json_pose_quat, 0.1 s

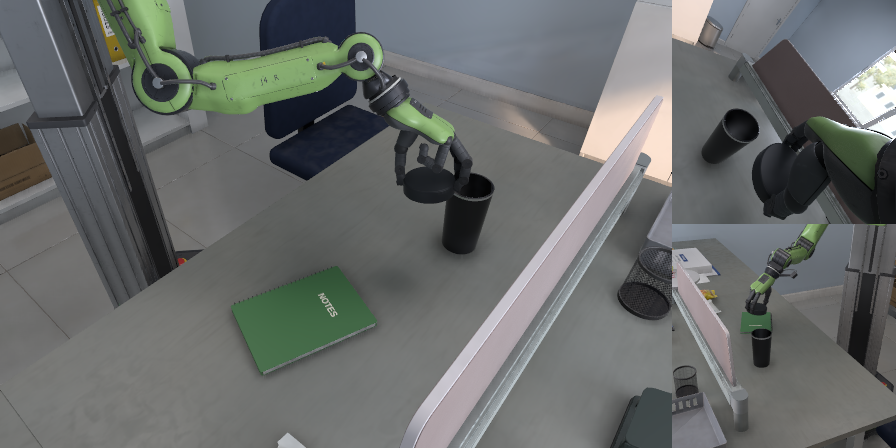R 559 -381 206, 2 -21 -98, 94 -32 9, 75, tips 15 4 125, 24 94 126, 6 94 125, -10 42 56. Camera 358 -1019 674, 6 75 -65, 100 -8 -1
{"arm": {"position": [0.559, -0.381, 0.206], "rotation": [0.095, 0.810, 0.576, -0.053], "gripper": 0.075, "thumb": [0.015, 0.004, 0.125], "index": [0.024, 0.094, 0.126], "middle": [0.006, 0.094, 0.125], "ring": [-0.010, 0.042, 0.056]}}

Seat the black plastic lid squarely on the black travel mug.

{"arm": {"position": [0.612, -0.350, 0.211], "rotation": [0.073, 0.797, 0.597, -0.045], "gripper": 0.060, "thumb": [0.017, 0.041, 0.119], "index": [0.023, 0.075, 0.126], "middle": [0.006, 0.075, 0.123]}}
